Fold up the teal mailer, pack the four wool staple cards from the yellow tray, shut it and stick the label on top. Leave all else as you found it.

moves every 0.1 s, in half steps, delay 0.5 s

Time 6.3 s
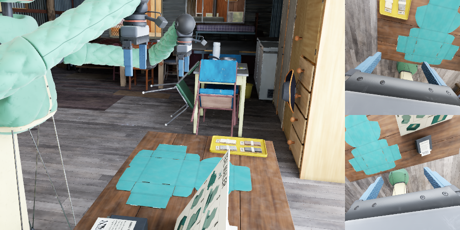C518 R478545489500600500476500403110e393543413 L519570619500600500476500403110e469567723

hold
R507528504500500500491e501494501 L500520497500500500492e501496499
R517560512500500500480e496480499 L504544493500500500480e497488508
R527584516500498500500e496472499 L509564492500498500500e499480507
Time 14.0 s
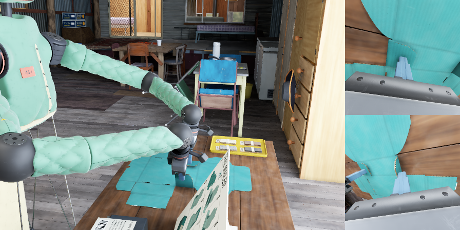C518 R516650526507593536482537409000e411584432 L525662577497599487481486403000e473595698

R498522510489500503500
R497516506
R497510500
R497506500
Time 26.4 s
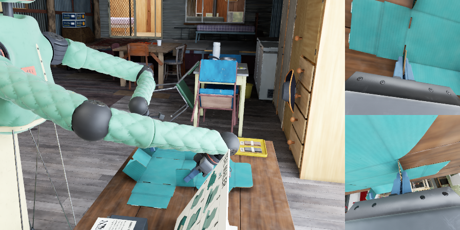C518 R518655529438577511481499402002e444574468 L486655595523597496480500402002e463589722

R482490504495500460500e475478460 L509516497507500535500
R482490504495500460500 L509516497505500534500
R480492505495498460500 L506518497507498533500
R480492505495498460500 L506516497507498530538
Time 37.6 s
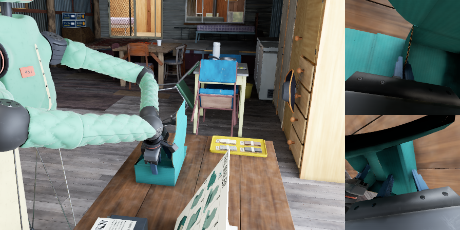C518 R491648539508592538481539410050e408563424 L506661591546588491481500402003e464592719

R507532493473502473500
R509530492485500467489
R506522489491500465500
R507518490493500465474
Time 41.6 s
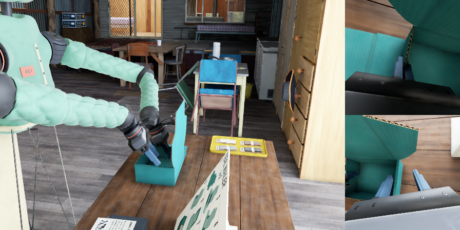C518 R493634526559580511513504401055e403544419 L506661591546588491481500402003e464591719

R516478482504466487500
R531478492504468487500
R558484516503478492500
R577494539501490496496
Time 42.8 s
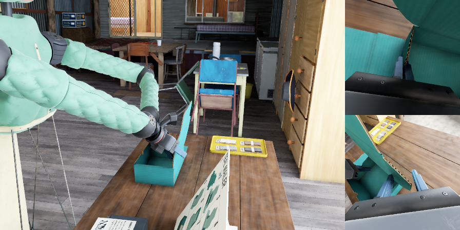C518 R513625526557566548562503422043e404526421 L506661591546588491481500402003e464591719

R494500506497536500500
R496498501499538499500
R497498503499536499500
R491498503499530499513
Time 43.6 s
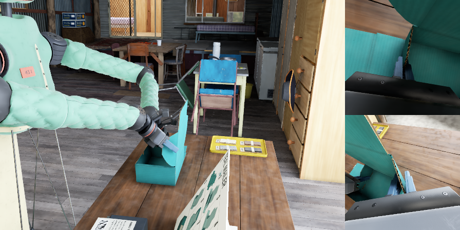C518 R509625531569567526534502406014e402548419 L506661591546588491482500402003e464591719

R482496579e559514543
R509500581e570518555
R535498567500500500500e567508555
R550502546e555502544
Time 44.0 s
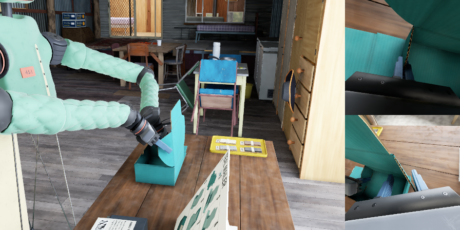C518 R500625534571567521526502404053e401552418 L506661591546588490481499402003e464591719

R559498521
R558500505
R555500494
R550498494
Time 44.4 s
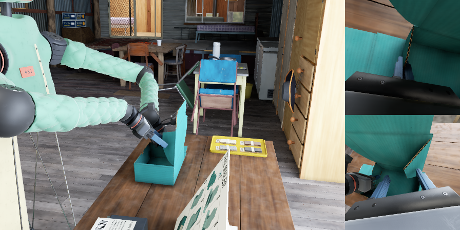C518 R498625549571567520526501403070e410554425 L506661591546588490480499402003e464591719

R533496493
hold
hold
hold
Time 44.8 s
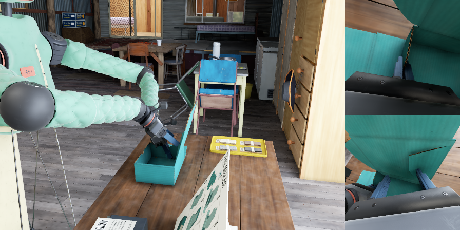C518 R512626553571567520526502403070e420554433 L506661591546588490481499402003e464591719

R469496491499498499497
R437496481499498499486
R414496466500500500500
R403496455500502500486e436502445 L499518499497502494517
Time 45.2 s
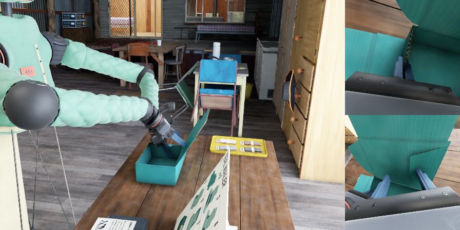C518 R516625552571567520526502403070e421554434 L506661591546588491482500402003e464591719

R403498441500504500500e426502444 L499510499499504493500
R416500437500508503494e427502448 L500498497500504494528
R436512448500518511500e457502470 L497468500499504496500
R457522467500526517500e494504497 L494434503499502499500
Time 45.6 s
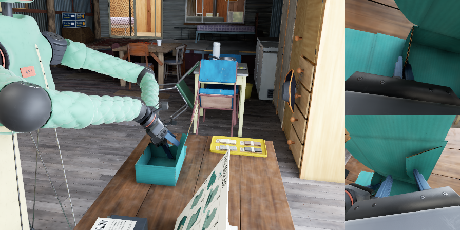C518 R505625549571567520526501404056e414554428 L506662591546588492482500402003e464591718

R475530488498528521500 L493408507500500503500
R484534498497530525500 L490408515503500509500
R489534503497530525500 L495432541504500518500
R490538504498530524496 L502464568505500531495e485458542
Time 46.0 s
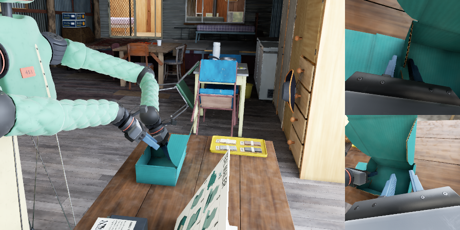C518 R489625537571568517521502402036e402554419 L506661590546588491480501402031e465591719

R496550504498528524500 L507486585507500535500e480458548
R506562503500524523491 L507496588507500535489
R517580497498516516500 L509508595507500535500
R527588493 L510518596508500534491
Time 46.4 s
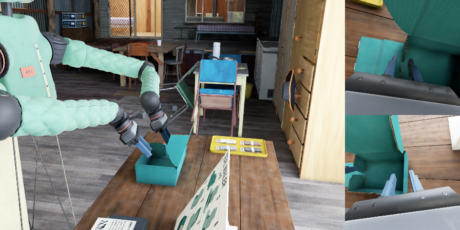C518 R484633535560580500498502400036e406556422 L505642594540591492480500402031e465582723

R528578492500502500500 L512530592507500527500
R526560492500500500473e514528517 L512540586504500518496
R511532494500500500500 L509544569503500511500
R501512499 L506538552
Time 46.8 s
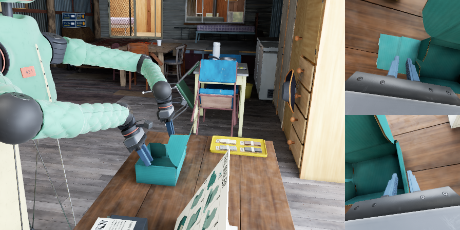C518 R486646535546588491480500402027e414562429 L507642613515599496480500402020e459574735

L503524525
L501508507
hold
hold
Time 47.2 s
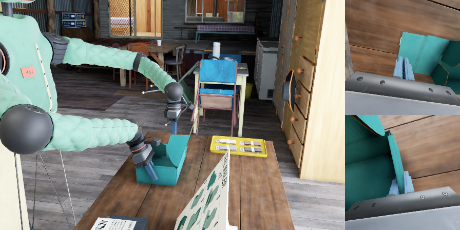C518 R491658534545589490480500402009e416567431 L510650631500600499480499402003e452573742

L503522500e509508489
L506544500500498500500e510516485
L503544500e510518485
L500530497
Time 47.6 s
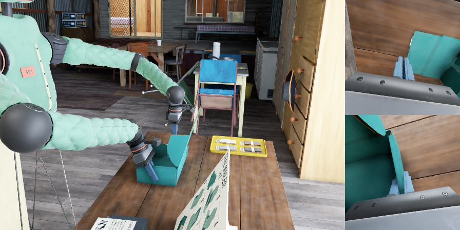C518 R491658534545589490480500402009e416567432 L510653635500600500480500402003e450574744

L496516496
L496508496
L497506494
L497506494
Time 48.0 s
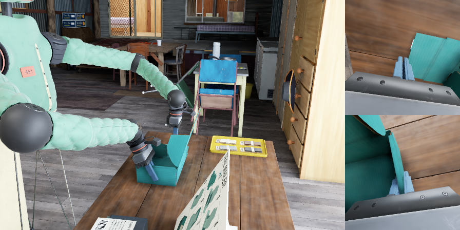C518 R491658534545589490480499402009e416567432 L511660635499600500480500402003e451576742

L499502493
L497502491
L497502489
L497500491
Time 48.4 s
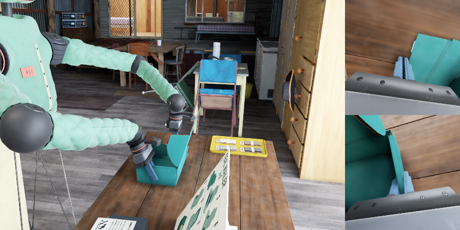C518 R491658534545589490480499402009e416567432 L511664635499600500480500402003e451578742

L497492494
L497484494494500500500
L496474493483500503500
L496470490472500505500
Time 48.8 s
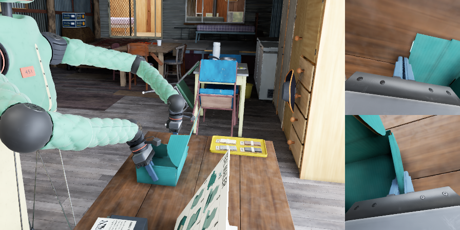C518 R491658534545589490480499402009e416567432 L511664634500600500481500402003e452578741

R499510499 L496468487465500507500
L495468483462500507510
L493472482462500507500
L493476476460500508523
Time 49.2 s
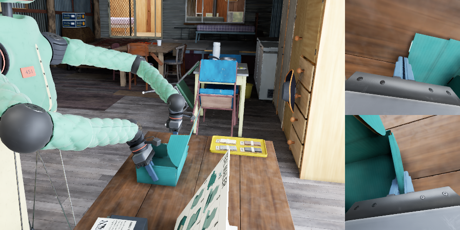C518 R491658534546588490480499402009e416568432 L511662633499600498481498402002e452578741

L492480469465500507500
L492480463469500505516e496506501
L492464463479500504500e503502497
L491450462486500503515e509502492
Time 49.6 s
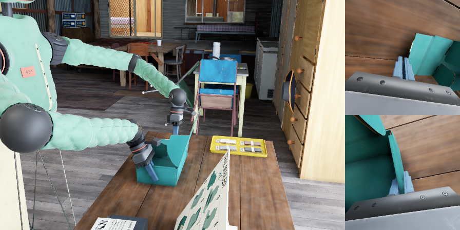C518 R491658534546588490480499402009e416567431 L511656632494595471482470406010e444576749

L488446453490500501500e517504483
L485450442493500501513e527502476
L482460428496500501500e536512465
L483474419496500501500e540520458
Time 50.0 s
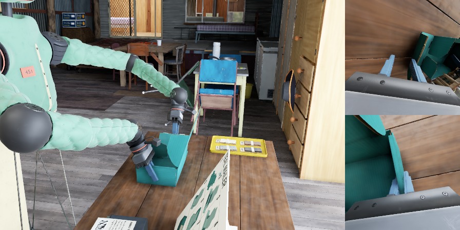C518 R491658534546588490479499402009e416567431 L509650625490587451483450415042e441576751

L481494412496500501500
L480510408496500501500
L480528413
L482540428501500499492
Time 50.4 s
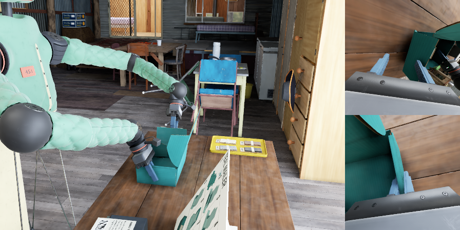C518 R491658534546588490479499402009e416567431 L507641613489584446484445418070e445576748

L486532446509502497500
L491516465516502496486
L495510483526500495500e542488454
L496516493535500493493e546486447
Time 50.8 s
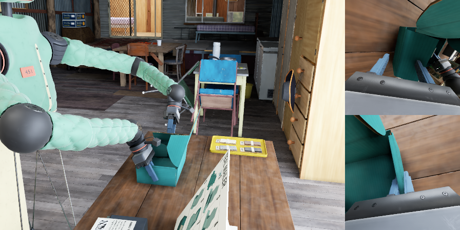C518 R491658534546588490479499402009e416567432 L503642595488582444485442420070e453582738

L497518500540500492500e544488445
L499518501538500493494e543490444
L499516504538500493500
L500516503538500491494
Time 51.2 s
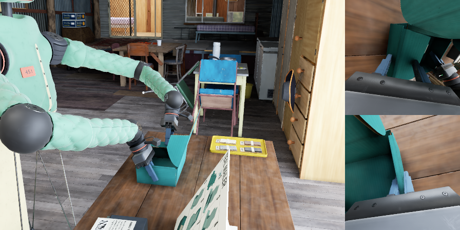C518 R491658534546588490479499402009e416567432 L502647587490586450483449416057e457585732

L504520504531500481500
L507528504524498471495
L510530504513498465500
L510526504503498463490
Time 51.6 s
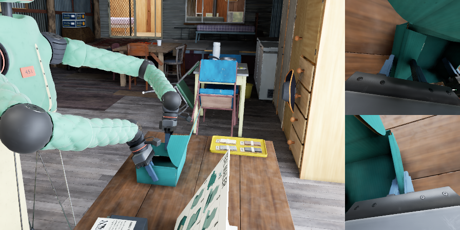C518 R491658534546588490479499402009e416567432 L502650588494597475481474405044e466581722

L511518509498500463500
L510514507495500466490e489514511
L511508511493500467490e487510515
L513506513495500469490
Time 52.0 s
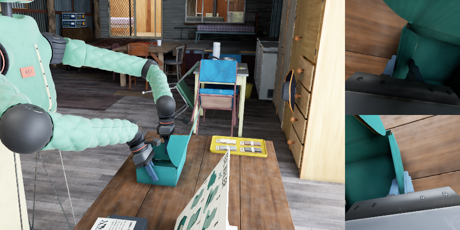C518 R491658534546588490479499402009e416567432 L503656588514599495480498402034e472581713

R499510501 L511506511499498479491
L507506507500498492492
L504506504501498496494
L503506503501498499495
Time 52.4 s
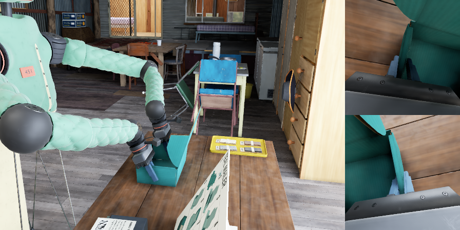C518 R491658534546588490479499402009e416567432 L505657589535593492480499402021e470582716

L503508503501498499497
L506516503
L506524503
L507532501
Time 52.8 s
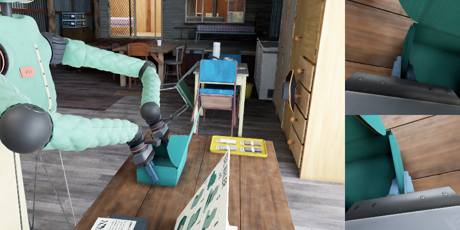C518 R491658534546588490479499402009e416568432 L506657591545589490479499402009e468583719

L506538503500498500508
L506540503
L501530504
L503534503
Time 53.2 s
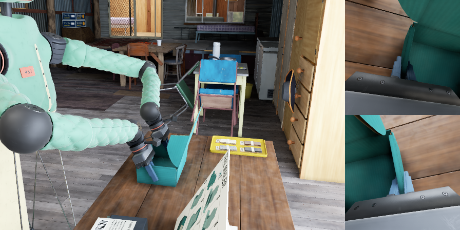C518 R491658534546588490479499402009e416568432 L506657591546588490479500402010e468583719

L504540504
L506544503e497520491
L506548503
hold
